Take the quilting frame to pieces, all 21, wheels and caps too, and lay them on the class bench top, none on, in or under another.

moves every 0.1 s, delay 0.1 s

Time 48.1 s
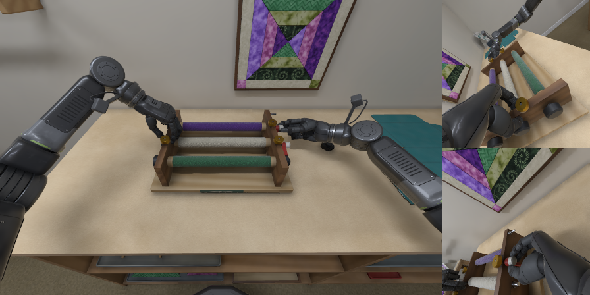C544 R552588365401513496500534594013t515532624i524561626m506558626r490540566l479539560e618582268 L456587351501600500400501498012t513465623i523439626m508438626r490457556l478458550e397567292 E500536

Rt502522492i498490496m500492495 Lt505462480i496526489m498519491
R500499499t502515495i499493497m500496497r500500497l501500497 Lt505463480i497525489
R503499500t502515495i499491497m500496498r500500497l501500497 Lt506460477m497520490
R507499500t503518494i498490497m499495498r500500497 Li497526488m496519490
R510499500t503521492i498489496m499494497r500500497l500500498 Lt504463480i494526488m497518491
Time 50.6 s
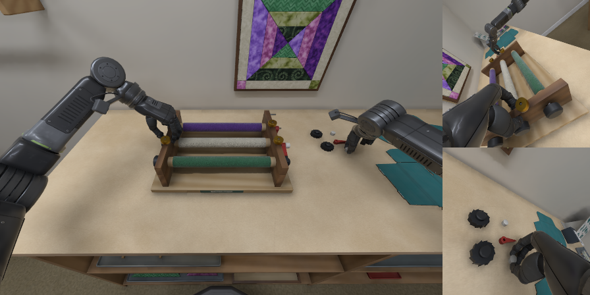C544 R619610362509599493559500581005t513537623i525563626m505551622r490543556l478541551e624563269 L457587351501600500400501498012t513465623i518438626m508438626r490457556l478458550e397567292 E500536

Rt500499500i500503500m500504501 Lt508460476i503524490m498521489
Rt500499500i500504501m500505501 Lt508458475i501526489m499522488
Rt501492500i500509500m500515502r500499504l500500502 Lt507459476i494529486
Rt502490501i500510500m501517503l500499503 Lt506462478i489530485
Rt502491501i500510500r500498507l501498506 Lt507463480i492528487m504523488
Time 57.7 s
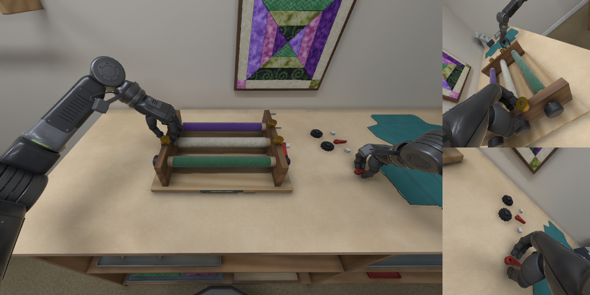C544 R617610337512599498521500598028t515525624i523567625m506568625r490541560l479539554e635558240 L456587352501600501400501498011t516464623i523438626m507438626r490457556l478458550e397567292 E500536

Rt500500501r500500504 Lm498521489
Rt500501500r500501503l500500502
Ri501506501r500500502 Lt506460477i497527488m497519491
Ri501504501r500500502l500500502 Lt505461478m496518491
Lt505463479i497526489
Ri501503501r500500501l500500502 Lt506463480i498525490
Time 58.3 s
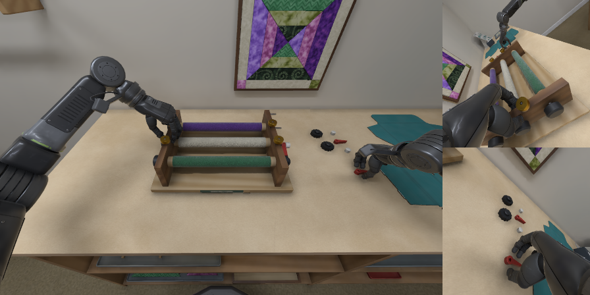C544 R617610337512599498521500598030t515525624i524572625m506568625r490541565l479539558e635558240 L456587352501600500400501498012t515464623i522438626m508438626r490457556l478458550e397567292 E500536

Li498525489m498519490
R498500499i501502501 Lt505464481m498519491
R498491499 Lt505465481i498524490
R496481499499500502500t500496500i501505500m500505500 Lt507462478m500521489
R486471500499500511500t500490500i500508499m500510500 Lt508459476i501526489m500523488
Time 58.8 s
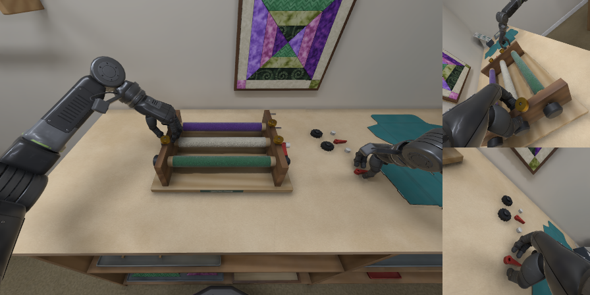C544 R617608337511599497521500598031t515525624i525574626m506569625r490541566l478539560e635558240 L456587352501600500400501498012t514465623i520438626m505438626r490457556l478458550e397567292 E500536

R474469498499501523500t500488500m500512500 Li499527488m498522489
R460476496498502537500i499504500 Lt505461477m496518491
R449487496498502547500 Lt504463480i496525489m496516493
R444494496497502552500 Lt504465481i498523490m495515493
R443495496497503553500 Lm497517492
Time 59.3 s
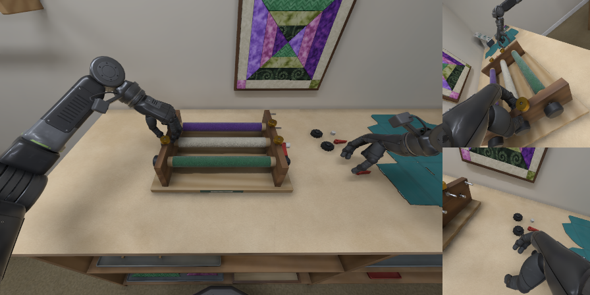C544 R597598336457590495519515597054t515512624i524581625m506581625r490541566l478539560e635557239 L456587352501600501400501498012t515465623i522438626m509438626r490457556l478458550e397567292 E500536

R443496496497503552500
R444498497498503550500 Lt506462478i500525489m498520490
R442500498498503544500e497516508 Lt507461477
R440502497498503536500e496520510
R448502497499502523500 Lt506461478m496518491
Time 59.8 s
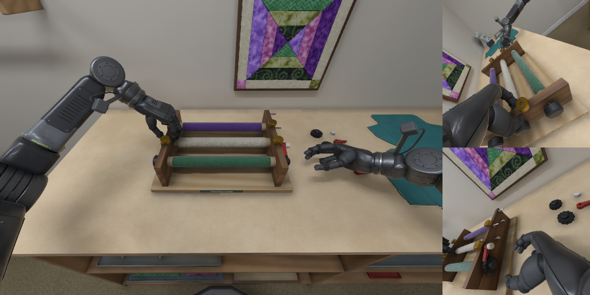C544 R566594334404528495504530595054t515512624i524581625m506581625r490541566l478539560e635561239 L456587352501600500400501498011t515465623i521439626m510438626r490457556l478458550e397567292 E500536

R463504497499501511500 Lt505462479
R480501498
hold
Lm498520490
R499499499500500500500
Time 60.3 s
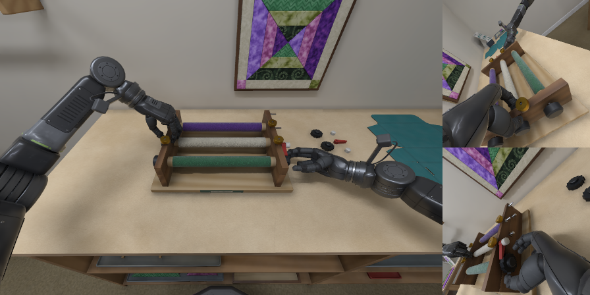C544 R553595334401513496500531595054t515512624i524581625m506581625r490541566l478539560e633567243 L456587351501600500400501498012t514464623i520438626m508438626r490457556l478458550e397567292 E500536

hold
R497499499 Lt505463480i499524490m495517492
R493499499
R490500499t500506500i500496500m500496500 Lt504465481i499523490
R489500499i500495500m500495500 Lm498518491
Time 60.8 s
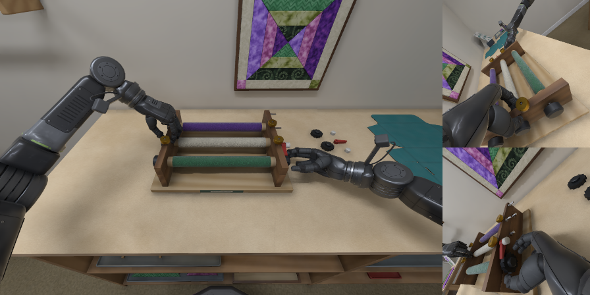C544 R551595334401513496500531595054t515512624i524581625m506581625r490541566l478539560e633568243 L456587352501600500400501498012t515464623i522438626m507438626r490457556l478458550e397567292 E500536

R490500499t500510500i500491500m500491500
Rt500504500i500495500m500495500 Lt504466483i489524490
Rt500498500i500495500m500495500 Lt504468485m498515493
Rt500502500m500499500 Lt504469486m498514494
Rt502520496i499490498m500492498r500500498l501500498 Lt504471487m498512495
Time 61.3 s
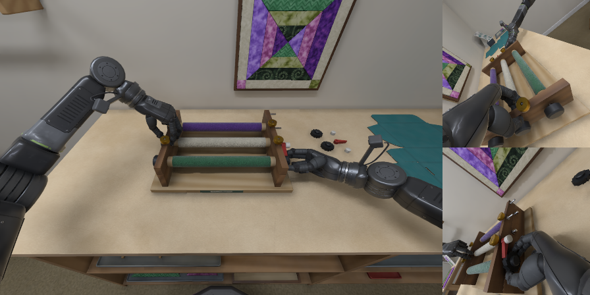C544 R549596334401513496500531595040t515518624i524572626m506572625r490541566l478539560e633568244 L456587352501600500400501497012t515466623i532440626m508438625r490457556l478458550e397567292 E500536

R498498499t503535489i498483495m500485494r500500497 Lt504473488i487522490m498511495
R499498499t504540484i498479493m500482492l501500497
R502498499t505538485i498479493r500500497l501500497 Lt506470486i492522490m498513494
R505499500t504534488i498480494m499483494r500500497 Lt508461478i502522491m498519490l500500501
R508499500t504529490i497482495m499485495l501500498 Lt508458474i503524490m498522489
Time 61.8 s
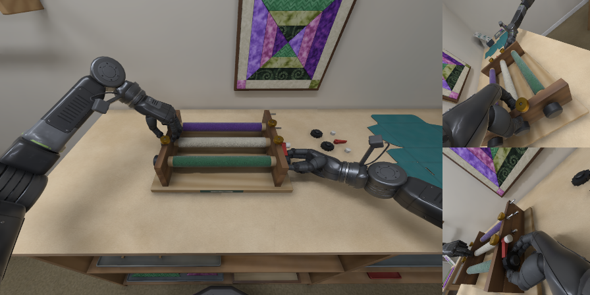C544 R549596333401513496500531595033t514522624i524571625m506570624r490540562l479539556e633568244 L457587351501600500400501498012t514465623i517439626m507438625r490457556l478458551e397567292 E500536

R515499500t504530490r500500497l500500498 Lt508457474i502525489
R523498499t504528491i498484496m500487495l500500498e502499491 Lt508458474i501526489m497521489
R530498499500501498500t503520495i499487497m500491497r500501497l500500498e503496489 Li498527488m495520490l501500500
R539498501499501491500t502517496i499489498m500493498r500501497l500501498 Lt505460477m494517492
R543497504498502483500t501516496 Lt504463480i494525489m494516493
